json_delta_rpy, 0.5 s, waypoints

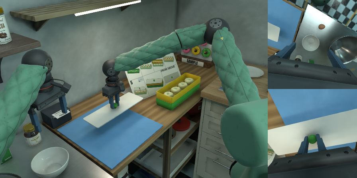R 753 -407 117, 0 0 -100, 22 98 0, 27. L 739 -8 296, 0 0 -100, 0 100 0, 110. Base. Camera 159 413 759, 44 -76 -48, -88 -48 -4

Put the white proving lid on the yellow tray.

{"right": {"position": {"x": -64.0, "y": -12.8, "z": 11.2}, "rotation": {"roll": 0.0, "pitch": 0.3, "yaw": 0.0}, "grip": 0.00}, "left": {"position": {"x": 0.4, "y": 0.3, "z": -0.2}}, "base": {"forward": -0.1, "left": 0.1, "turn_left": 0.0}}
